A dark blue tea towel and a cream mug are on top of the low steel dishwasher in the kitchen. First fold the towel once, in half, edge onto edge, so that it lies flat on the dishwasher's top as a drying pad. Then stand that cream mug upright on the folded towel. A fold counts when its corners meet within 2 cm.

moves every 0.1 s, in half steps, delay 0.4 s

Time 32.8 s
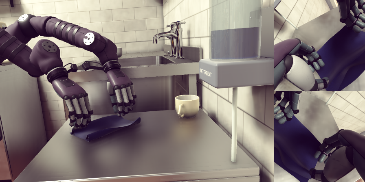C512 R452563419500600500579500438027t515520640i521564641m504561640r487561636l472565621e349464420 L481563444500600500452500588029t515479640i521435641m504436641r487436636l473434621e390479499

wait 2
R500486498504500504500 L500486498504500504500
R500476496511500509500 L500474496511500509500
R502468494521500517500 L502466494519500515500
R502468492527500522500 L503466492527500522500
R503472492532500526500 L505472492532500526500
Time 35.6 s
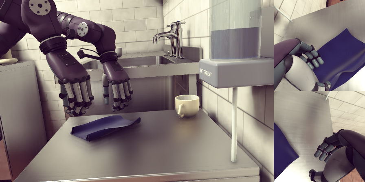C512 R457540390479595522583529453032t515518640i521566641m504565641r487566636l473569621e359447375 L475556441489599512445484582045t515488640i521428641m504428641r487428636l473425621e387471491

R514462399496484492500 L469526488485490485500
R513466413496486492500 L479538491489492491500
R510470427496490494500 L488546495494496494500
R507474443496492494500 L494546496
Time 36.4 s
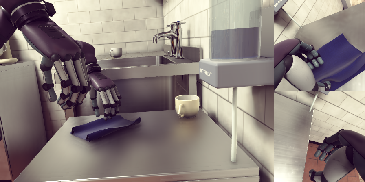C512 R463527357484598514592520467032t515518640i521566641m504565641r487566636l473569621e356446357 L468566437503600496435505576045t515488640i521428641m504428641r487428636l473425621e379465495

R500496496
hold
hold
hold
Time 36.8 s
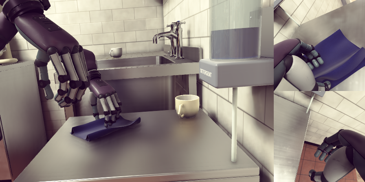C512 R463525353485598513593518469032t515518640i521566641m504565641r487566636l473569621e356446355 L468569437504600495435506576046t515488640i521428641m504428641r487428636l473425621e380467495

L500504498502500502500t500505500i500495500m500495500r500494500l500495500
L502502496504500504500t500511500i500491500m500491500r500490500l500491500
L502502494t500513500
L504502494t500512500l500495500
L504502496
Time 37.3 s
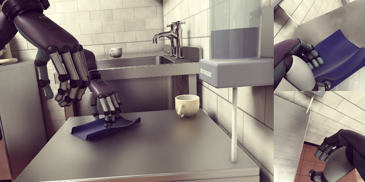C512 R464525353485598513593518469032t515518640i521566641m504565641r487566636l473569621e356446354 L468569437504600496435506576047t515488639i521427641m504427641r487427636l473424621e381467495

L504502496
L502502496
L500502496t499500500
L500502498t499498500
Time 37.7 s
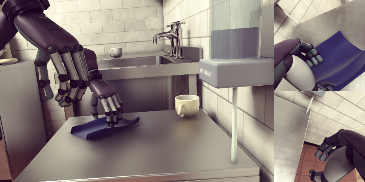C512 R464525352485598513593518469032t515518640i521566641m504565641r487566636l473569621e356446354 L469569436502600497435503576068t515501639i521419641m504419641r487418636l473415621e382467493

Lt500497500
Lt500494501i500504500m500502500r500506500l500507500
Lt501486501i500509499m500505499r500507500
Lt501480500i500512498m500507499l500506500
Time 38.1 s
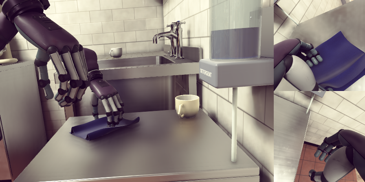C512 R464525353485598513593518469032t515518640i521566641m504565641r487566636l473569621e356446354 L469569435502600498435503576069t515503639i521419641m504419641r487418636l473415621e382467493

Lt500498500i500496500m500498500r500495500l500495500
Lt500506499
Lt500512499
Lt500509499
Lt500506500
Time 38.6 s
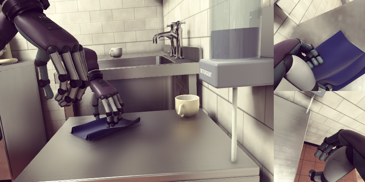C512 R464525353485598513593518469032t515518640i521566641m504565641r487566636l473569621e356446354 L469569435502600498435503576047t515488640i521429639m504424640r487424636l473422621e382467492

hold
hold
Lt501501500
Lt501500500
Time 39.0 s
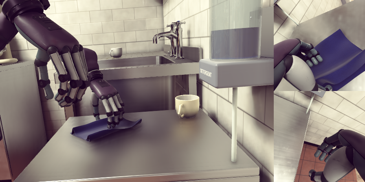C512 R464525352485598513593518469032t515518640i521566641m504565641r487566636l473569621e356446354 L469569435502600498435503576064t515498639i521419640m504419640r487418636l473416621e383467492

Lt501502500i500496500m500496500r500497500l500496500
L498502498500500502500t501509500i500491500m500492500r500492500l500491500
L500502496502500502500t501510500i500492500m500492500
L502502496t501509500
L504502494502500502500t501504500
L504500494t501501500
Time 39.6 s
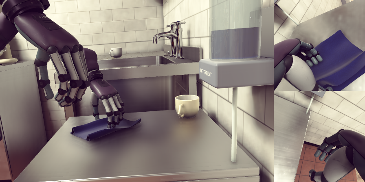C512 R464525353485598513593518469032t515518640i521566641m504565641r487566636l473569621e356446354 L469569435502600498435503576069t515501639i521417640m504417640r487416636l473414621e383467492

L504500494t500499500
Li500501500m500501500r500505500l500505500
Lt499492501i500504500m500502500r500507500l500507500
Lt499490501i500505500m500503500
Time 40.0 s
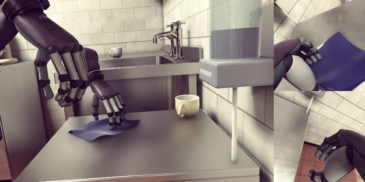C512 R464525353485598513593518469032t515518640i521566641m504565641r487566636l473569621e356446354 L470570434501600499435501576085t516510639i521411640m504411640r487410636l473407621e384467491

Ll500503500
Li500503500m500502500r500502500l500503500
Lm500502500r500503500l500503500
Lt500499500r500503500l500503500
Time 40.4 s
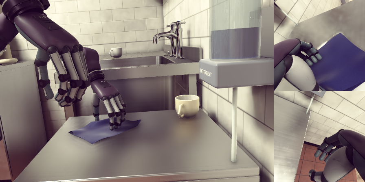C512 R464525353485598513593518469032t515518640i521566641m504565641r487566636l473569621e356446354 L470570433501600499435501576077t515505640i521414640m504413640r487416636l473413621e384467491

Lr500503500l500503500
Li500501500m500501500
L498496500r500502500
L498488500m500502500l500501500
L496470504i500502500r500502500l500501500
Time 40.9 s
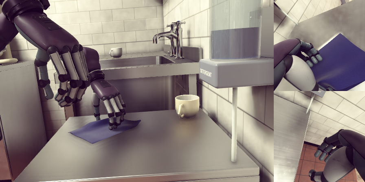C512 R464525352485598513593518469032t515518640i521566641m504565641r487566636l473569621e356446354 L470570433501600499435501576071t515502640i521416640m504415640r487420636l473418621e384467490

L493446508t500503500i500494500m500495500r500489500l500490500
L489434513t500504500m500494500r500488500l500488500
L489436513m500494500
L491454509
L494474504
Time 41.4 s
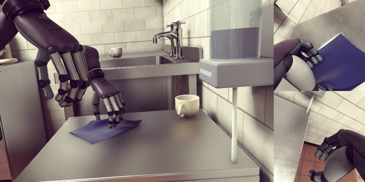C512 R464525353485598513593518469032t515518640i521566641m504565641r487566636l473569621e356446354 L470566434501600499435501576071t515502640i521417640m504416640r487420636l473417621e382466491

L496488502
hold
hold
hold
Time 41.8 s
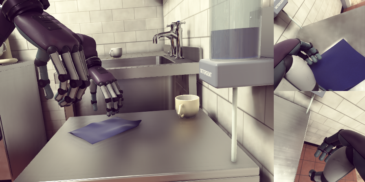C512 R463525353485598513593518469032t515518640i521566641m504565641r487566636l473569621e356446354 L468557436501600499435501576080t515506640i521411640m504410640r487410636l473407621e378463493

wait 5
L510492503498496498500t500512500i500487500m500488500r500488500l500488500
L526484504498490496500t501517498i500482500m500482500r500483500l500486500
L553468509498480492500i500484500r500484500
L575454511495470490500
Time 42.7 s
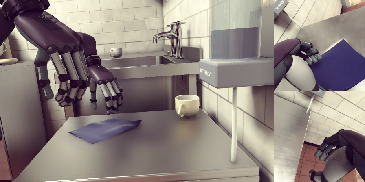C512 R464525353485598513593518469032t515518640i521566641m504565641r487566636l473569621e356446354 L468557436501600499435501576080t515506640i521411640m504410640r487410636l473407621e377463493

L593444514495464488500l500497498
L603442514493460488500
L607450513495462488500
L609460515495462488500l500501501e539518453
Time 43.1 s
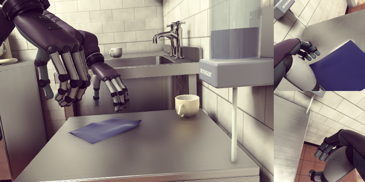C512 R464525353485598513593518469032t515518640i521566641m504565641r487566636l473569621e356446354 L476553437504600498428505570114t515522638i521393641m504393640r487392636l472393620e378463490

L613476515495464486500
L615488517495464486500
L617498517495466486500l500499499
L617502515495466488500l500498499
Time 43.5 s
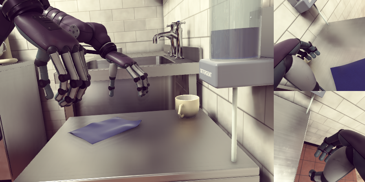C512 R464525353485598513593518469032t515518640i521566641m504565641r487566636l473569621e356446354 L492545439510599496417510554114t516522638i521392641m504393640r487392636l472391619e382463485

L617504515495466488500
L617504515495466488500
L615504515497468488500
L607504513497470488500
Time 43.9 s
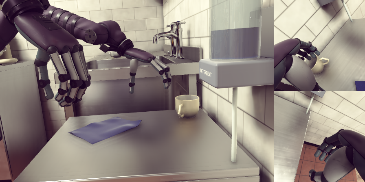C512 R464525352485598513593518469032t515518640i521566641m504565641r487566636l473569621e356446354 L515543442518598496407518533114t516522638i521392641m504393640r487392636l472391619e393471474

L587504511497476490500
L561502508498482492500
L534502506
L514500505500494496500
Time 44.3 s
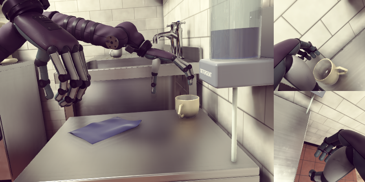C512 R464525352485598513593518469032t515518640i521566641m504565641r487566636l473569621e356446354 L532544445523597497404523517114t516522638i521392641m504393640r487392636l472390619e402481466

hold
hold
hold
hold
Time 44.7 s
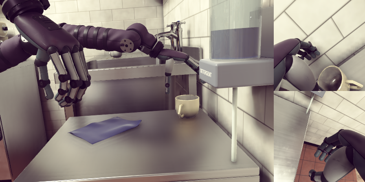C512 R464525352485598513593518469032t515518640i521566641m504565641r487566636l473569621e356446354 L543544446527596498404527507114t516522638i521392641m504393640r487392636l472390619e410497458

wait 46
L496510500500500502500
L494522498500500506500
L494540498500500508500
L494550500500500506500
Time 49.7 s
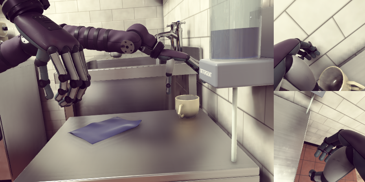C512 R464525352485598513593518469032t515518640i521566641m504565641r487566636l473569621e356446354 L543544446528596498404528506114t516522638i521392641m504393640r487392636l472390619e410497458

L494558500500500504500
L496560500
L496548500
L496538500
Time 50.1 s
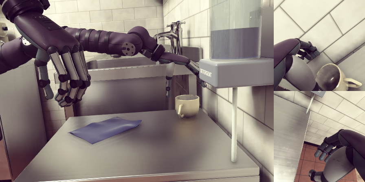C512 R464525352485598513593518469032t515518640i521566641m504565641r487566636l473569621e356446354 L543549446525597498403525506114t516522638i521392641m504393640r487392636l472390619e411499458

L496522500
L498510500
hold
hold
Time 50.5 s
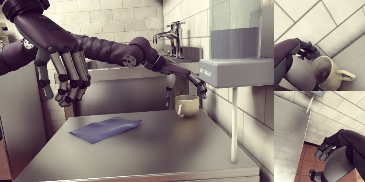C512 R464525352485598513593518469032t515518640i521566641m504565641r487566636l473569621e356446354 L542559446523597498403523506114t516522638i521392641m504393640r487392636l472390619e412501458

hold
hold
hold
hold
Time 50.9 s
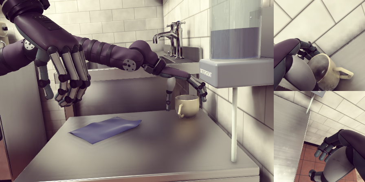C512 R464525352485598513593518469032t515518640i521566641m504565641r487566636l473569621e356446354 L542561446523597498403523506114t516522638i521392641m504393640r487392636l472390619e412502458

Lt499487502i500509500m500510500r500508499l500507502
Lt499483502i500512500m500512500r500511499l500511502
Li500512500m500512500r500511500l500512501
Lt500490500i500512500m500512500r500513500l500511499
Lt500497500i500512500m500500501r500513500l500511499
Lt501500500i500499500m500499500r500504500l500502500
Lt500494501i500499500m500499500
Lt501486501i500503500m500504499
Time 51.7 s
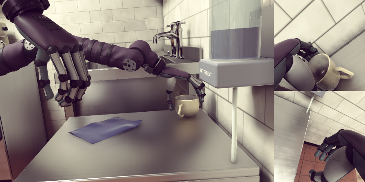C512 R464525352485598513593518469032t515518640i521566641m504565641r487566636l473569621e356446354 L542561446523597498403523506087t515506640i521405641m504404640r487403636l472403621e412502458

Lt501481500i500510499m500508499r500503500l500503500
Li500511500m500508500
Li499511500m500509500r500504500l500504500
Lt500484500i499512500r500503500l500502500
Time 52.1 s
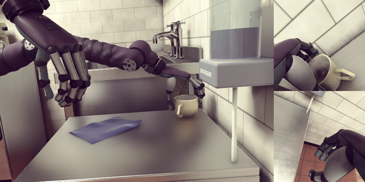C512 R464525352485598513593518469032t515518640i521566641m504565641r487566636l473569621e356446354 L542561446523597498403523506083t515504640i521408641m504405641r487410636l472408621e412502458

Lm500508499
Li500510499m500507499
hold
hold
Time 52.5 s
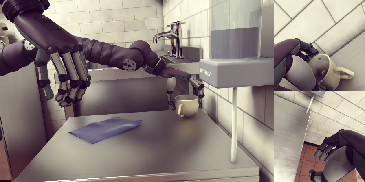C512 R464525352485598513593518469032t515518640i521566641m504565641r487566636l473569621e356446354 L542561446523597498403523506077t515500640i521410641m504408641r487412636l472411621e412502458

hold
L496496500
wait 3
L496486500
L496474500
L496454500
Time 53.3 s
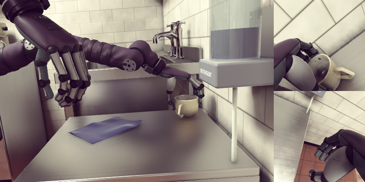C512 R464525352485598513593518469032t515518640i521566641m504565641r487566636l473569621e356446354 L542561446523597499403523506077t515501640i521411641m504408640r487413636l472412621e412502458

L496442500
L496442502t499482500
L496452500
L498468502
Li500511499r500503500l500502500
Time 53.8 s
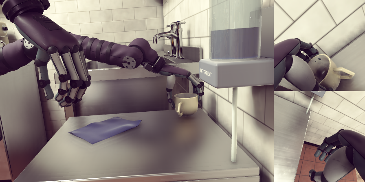C512 R464525352485598513593518469032t515518640i521566641m504565641r487566636l473569621e356446354 L542558446523597498403523506077t515501640i521411641m504408640r487413636l472412621e412501458

hold
L496496500
hold
hold
